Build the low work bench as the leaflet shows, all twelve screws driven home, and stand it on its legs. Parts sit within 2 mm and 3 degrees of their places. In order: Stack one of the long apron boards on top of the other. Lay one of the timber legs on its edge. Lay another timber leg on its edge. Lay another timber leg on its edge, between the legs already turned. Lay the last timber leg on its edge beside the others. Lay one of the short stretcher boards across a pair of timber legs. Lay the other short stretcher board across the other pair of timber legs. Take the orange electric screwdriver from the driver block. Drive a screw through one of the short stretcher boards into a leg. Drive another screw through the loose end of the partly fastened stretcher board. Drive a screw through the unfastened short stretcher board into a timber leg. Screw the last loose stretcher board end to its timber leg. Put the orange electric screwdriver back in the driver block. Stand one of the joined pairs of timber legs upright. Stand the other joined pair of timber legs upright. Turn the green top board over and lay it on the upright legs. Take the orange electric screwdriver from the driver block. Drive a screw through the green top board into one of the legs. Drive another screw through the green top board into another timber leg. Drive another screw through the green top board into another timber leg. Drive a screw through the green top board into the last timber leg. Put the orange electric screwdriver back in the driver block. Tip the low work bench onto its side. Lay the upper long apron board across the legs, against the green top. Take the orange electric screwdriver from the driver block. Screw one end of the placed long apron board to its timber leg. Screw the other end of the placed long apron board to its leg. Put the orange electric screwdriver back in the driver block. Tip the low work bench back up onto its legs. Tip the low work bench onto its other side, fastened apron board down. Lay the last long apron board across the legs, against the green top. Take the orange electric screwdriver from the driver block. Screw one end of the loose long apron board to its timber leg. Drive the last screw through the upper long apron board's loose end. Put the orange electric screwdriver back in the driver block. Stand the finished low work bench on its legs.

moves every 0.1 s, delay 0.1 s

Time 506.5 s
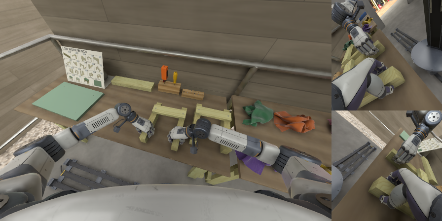C552 R514657313500600501404500529033t515523624i521571625m504571625r487571622l472571609e610602272 L467658326500600501404499529034t515479625i521431626m504430626r487429622l473430609e390598279 E500552

R497500496t504540483i499479493m501488496r501494499 L503499503500498500500t503468490i500516495m500509497r500504499l500502500
Rt504543480i499477492m501487495r501493498 Lt503464488i499517495m500510497
Rt504544480i500476492l501498500 L502499502t503463487i499517495m500510497l499502500
hold
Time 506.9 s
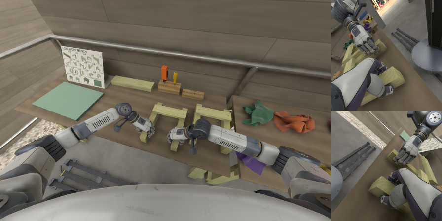C552 R513658313500600501404500529031t515524624i520571625m504571625r488570621l472570609e610602272 L468658327499600501404499528032t515479625i521432625m504431626r487430621l473430609e390598280 E500552

Rt504543480m500487496 Lt504465488
Rt503540483i499478493m500488496l500498500 Lt503467489i499515496m500509497
Rt502536486i499481494m500490497r500495499 Lt503470491i499514496
Rt502532488i500482495l500499500 Lt503473492i499512497m500508498r500503500
Rt501530490i500484496m501491498 Lt503475493i499511497m500507498r500502500
Rt501528490i500485496 Lt502476494
Rt501527491m501492497r501496499 Lt502477494i499510497r500503499
Ri500486496m500492497 Lt502478494
R499500498t502533488i500482495m500490497r501495499 Li499510498m501506498
R498500496500499500500t502538485i500479494m500489497r500494499l501498500 L501499502t503472492i499512497m501508498
Rt503540483i500478493m501488496 L501499503500498500500t504466489i499516496m500509497r501503499
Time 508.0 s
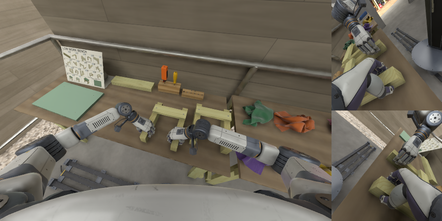C552 R513657313500600501404500529032t516524624i520571625m504571625r488571622l472570609e610602272 L468658327500600501404499528033t515479625i521432625m504431626r487430621l472430609e390598280 E500552

R498500496 L502499504500497500500t504465488i499516495m500510497r501504499l499503500
Rt502539484r501493498
Rt502538484 Lt504467490i500515496m500509497r500503499
Lt504468490i500514496
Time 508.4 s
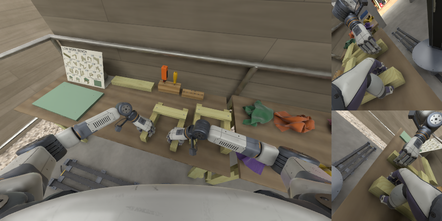C552 R513657312500600501404500529032t516524624i521571625m504571625r487570622l473569609e610603272 L468658327499600501404499527032t514479625i522432625m504431626r488430621l472429610e391598280 E500552

Rt501537485i500479494m500489496r501494499l500499500 Lt504471491i499512496m500508497
Lt504474493i499511497m500507498r500502500
Rt501536486i500480494 Lt504476494i499509498
Rt501535486 Lm500506498
Rt500535487m501490497 Lt503477494
Rt500534487i500481494
Lt504475493i499510497m500507498
Lt504471492i499512497m500508498r500503499
Lt504469491i499513496m500508497
R500500497499498500500 L500499503500498500500t505468490i499514496m500509497
R500500496499497500500t500535486i499480494r500494498 L500499503500497500500t505469491i499513496
R500500495500497500500 L500500504t505470491
R499500495500497500500 L500500504501496500500
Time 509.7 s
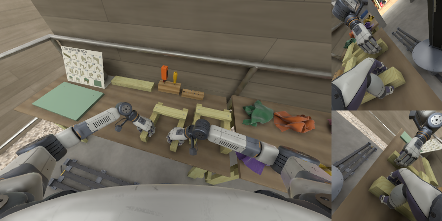C552 R513657312500600501404500528032t516524624i520571625m504571625r487570622l472569609e610602272 L468658328499600500403499526033t515479625i521432625m504431626r488429621l473429610e391598280 E500552

hold
hold
Rt499536486i501479494l500498500
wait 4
R499500496499498500500t499534487i500480494 L500500504500497499500
R499500496499497500500 L500499504500496499500t506471492i499512497m500508498r500502500
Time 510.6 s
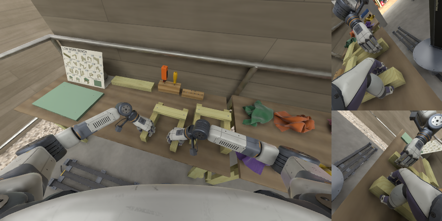C552 R512657312500600502404500526032t516524624i520571625m504571625r487569622l472568609e610602272 L469658328499600501403499525033t514479625i521433625m504431626r488429621l473429610e391598280 E500552

R499500496499496500500 L500499504500496500500
R500500496 L500499504500496500500
Rt498535486i501479494
R500500496500498500500 L500499504t506473492i500510497m500508497r500503499l497504499
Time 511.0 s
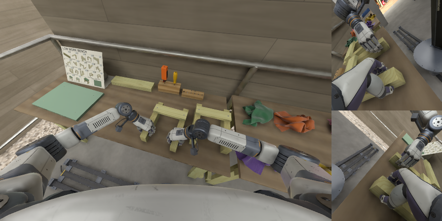C552 R513657311500600501403500524032t516524624i519572625m504570625r487569621l472568609e610602272 L469658328499600501403499523033t514479625i521433625m504430626r488428622l474428610e391598280 E500552

Lt506474493
Li499509497m500507497
Lt506472492i499510497m500508497l497504500
Lt506469491i499512497
Lt507465488i499514496m500510497
Rt497535486m501489496 Lt507464488i499515496r500504499l498505500
Lt507465488
Lt507466489i499514496
R499500497 Lt507467489i498513496
R499500496499498500500 L500499503501496500500t506469491i498512497m499509497r500503500
R499500496499497500500 Lt506470491i499511497
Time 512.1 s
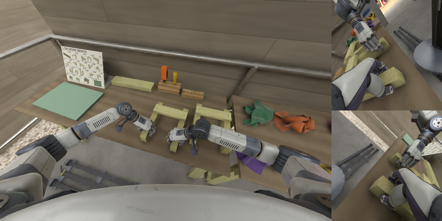C552 R513657311500600502403500523032t516524624i520572625m504570625r487569621l472567609e610602272 L469658328499600501403499522033t515479625i521433625m505430626r488428621l472427609e391598280 E500552

L501499504500495500500t506471492
R499501495499496500500t496535486r501496499 L501499504500495499500t507472492i499510497m500508497r500504499
Lt506473493m500508498
Li499509498l498505500
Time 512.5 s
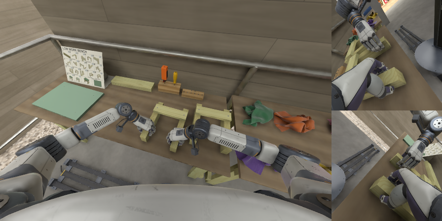C552 R512658311500600501402500521032t515524624i519572625m504570625r487568621l472567609e610602273 L469658329500600501402499520033t515480625i521433625m504430626r488428622l473427609e390598280 E500552

Lt506472492
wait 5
Rt497519495i501489498m500495499r500498500 Lt503486498i500505499m500504499r500502500l499502500
Rt501500500i500499500m500499500r500499500 Lt500501500i500501500m500501500r500501500l500501500
Rt500498500i500502500m500502500r500502500l500502500 Lt500502500i500498500m500498500r500498500l500498500
Rt500496500i500504500m500504500r500504500l500505500 Lt500503500i500496500m500496500r500496500l499496500
R500500498500499500500t500490500i500509500m500509500r500509500l500513500 L499500501500498500500t500507499i500488500m500489499r500491500l499493500
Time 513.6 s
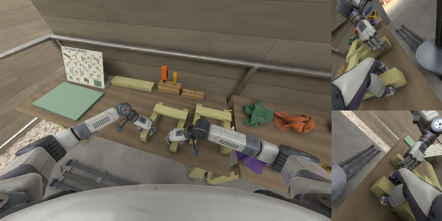C552 R512658310500600501402500520037t515522624i519575626m503572625r488570621l472568609e610602273 L469657329500600501402500518038t516483625i522432626m504429626r488426622l474425609e390598279 E500552

Rt500491500i501509500m501509500r500509500 Lt499506499m500492499r500492500l499492500
R500500500t500495500i501503500m501504500l500508500 L500500500t500502500r500497500l499496500
Ri501498500 Lt500498500i499499500
Rt500501500m500498500 Lm500501500l500501500
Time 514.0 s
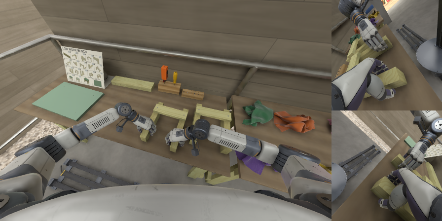C552 R512658310500600501402500519053t515513624i520582626m504580625r487579621l472581609e610601273 L469657330500600501401500517053t515488625i522421626m504420625r488419622l473417609e390598279 E500552

hold
Ri500499500
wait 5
R500498502500503500500t500495500i500505500m500505500r500505500l500504500 L499499499500504500500t500504500i500495500m500495500r500496499l500496500
R500496503500507500500 L498497498500508500500
R499492503500511500500l500504500 L497492498500511500500l500497500
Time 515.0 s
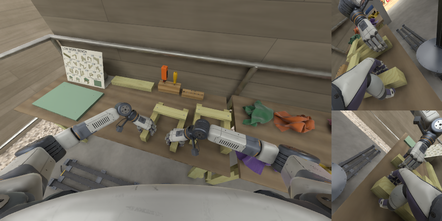C552 R512657310500600501402500520052t515513624i521580626m504580625r487581621l472583609e610602273 L469657329500600501402500519052t515487624i521420626m504420625r488419622l473417609e390598279 E500552

R499487503500512500500 L496487499500512500500l500499500
R499479502500509500500 L498479500500509500500
R499471500 L500473500
R499465499 L501467500
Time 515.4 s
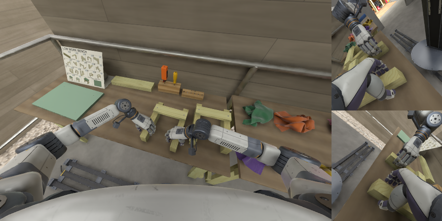C552 R512652311500600501406500534059t515510624i521584626m504584625r487584621l472587609e610602271 L468652329500600501406500533059t515490624i521417626m504416625r488416621l473413609e391596282 E500552

R499462499 L500464498e493484506
R500468499 L501467499
R500477500500501500500 L501475499
R500489500 L501487500
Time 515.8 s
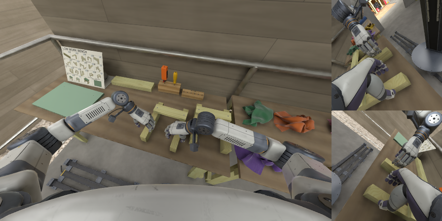C552 R511640311500600501406500535059t515510624i521584626m504584625r487584621l472587609e611599275 L468640329500600501406500533059t515490624i521416626m504416625r488416621l473413609e388591284 E500552

R500496501500500500500
hold
hold
hold
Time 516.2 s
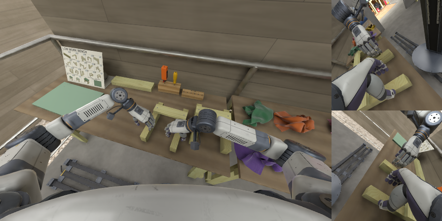C552 R511635311500600501407500535059t515510624i521584626m504584625r487584621l472587609e611598276 L468635328500600501406500533059t515490624i521416626m504416625r488416621l473413609e388590285 E500552

R500507500 L500506500
R501514500 L500514500
R501523501 L500523500
R501530502 L499529500
